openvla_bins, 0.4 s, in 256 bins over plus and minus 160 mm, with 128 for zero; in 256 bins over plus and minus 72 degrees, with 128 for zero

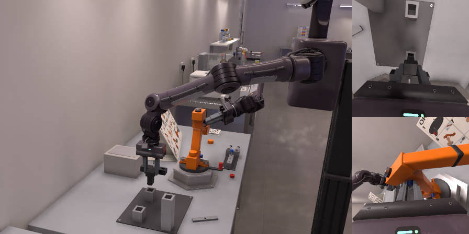R 146 21 1509, -92 38 -8, 16 56 81, 15. L -99 218 1317, -3 94 34, -96 -12 25, 35. Base. Camera 1525, 4 -96 -29

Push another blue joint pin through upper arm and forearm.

125 127 128 128 128 128 0 128 128 128 128 128 128 0 128 128 128
